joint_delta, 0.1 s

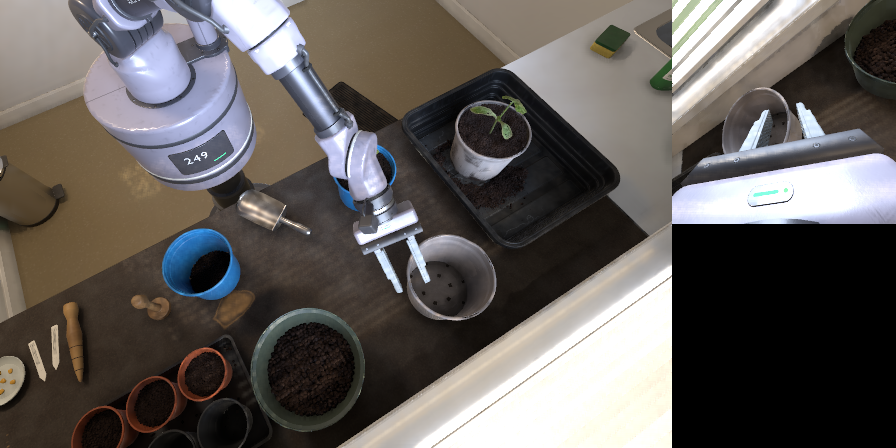R joints -26 53 88 73 -21 158, 693 239 1054, 74 4 -67, -22 -93 -30, 43. Torso joints 277. Camera 780 52 1712, -36 17 -92, 50 86 -4

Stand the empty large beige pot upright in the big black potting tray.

R505538461487503508500
